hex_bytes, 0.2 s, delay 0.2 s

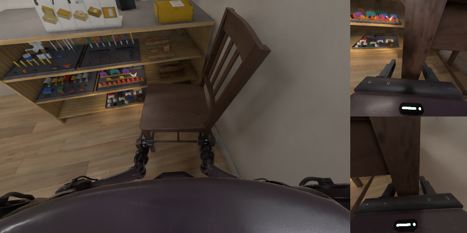R 223 765 397, 14 24 96, 99 -8 -13, 61. L -200 772 383, 1 25 97, 100 0 -1, 70. Base. Head -3 56. Camera 1085, 0 83 56, 100 0 0

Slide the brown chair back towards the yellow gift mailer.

8008008008008008005E38058018068008008005D3800800800800800
